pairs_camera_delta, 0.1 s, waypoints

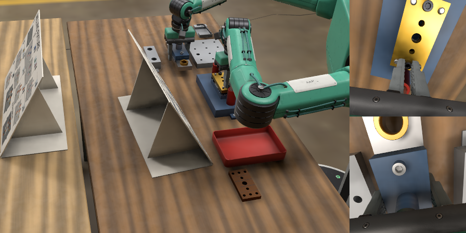R 14 -240 1848, -5 79 60, -97 11 -23, 56. L 188 -115 1601, -6 79 61, 93 -17 31, 11. Camera 958, 5 -79 -61

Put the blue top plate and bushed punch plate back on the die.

R: position x=+1 y=-6 z=-5 rotation rx=-0.1 ry=-0.3 rz=-0.4 grip=-10 | L: position x=+2 y=+0 z=-1 rotation rx=+0.1 ry=-0.1 rz=-0.3 grip=-11
